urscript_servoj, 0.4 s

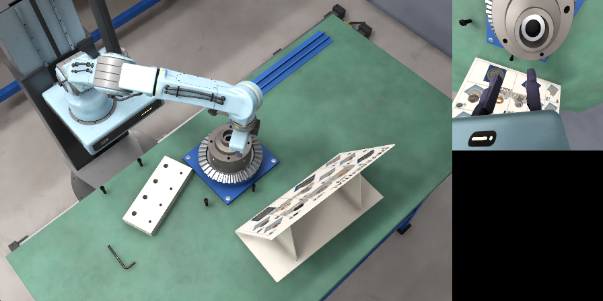R joints 4 44 48 73 -59 92 -19, 612 209 189, -1 0 -100, -55 83 1, 44. Torso joints 489. Base. Camera 1176 -290 1453, -39 30 -87, 66 75 -4
servoj([0.0753, 0.7690, 0.8347, 1.2675, -1.0236, 1.6046, -0.3262])
rq_move(97)
set_torso([0.489])
set_base([0.000, 0.000, 0.0000])

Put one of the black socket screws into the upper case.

servoj([0.0634, 0.8250, 0.8293, 1.1565, -1.0807, 1.6774, -0.6814])
rq_move(125)
